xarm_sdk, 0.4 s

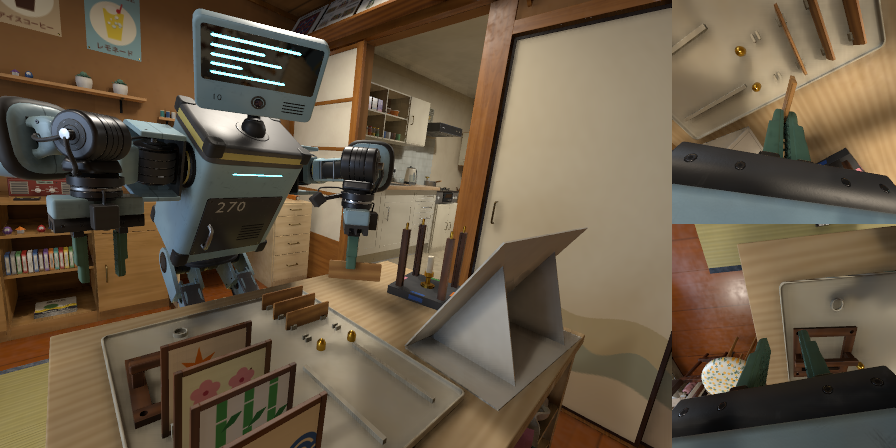R 379 -424 158, 0 0 -100, -2 100 0, 36. L 571 -28 153, 0 0 -100, -67 74 0, 4. Base. Camera 957 -531 360, -64 74 -19, 74 67 9
right.set_servo_cartesian([378.7, -424.0, 157.7, 179.9, -0.2, -178.8])
right.set_gripper_position(279)
left.set_servo_cartesian([571.5, -27.9, 153.2, -180.0, 0.2, -137.7])
left.set_gripper_position(30)
base.move(0.0, 0.0, 0.0)

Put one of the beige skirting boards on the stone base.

right.set_servo_cartesian([378.7, -423.8, 158.0, 179.9, -0.3, -178.8])
left.set_servo_cartesian([579.0, 47.8, 201.8, -180.0, -0.2, -178.8])
left.set_gripper_position(4)
base.move(0.0, -0.1, 0.0)
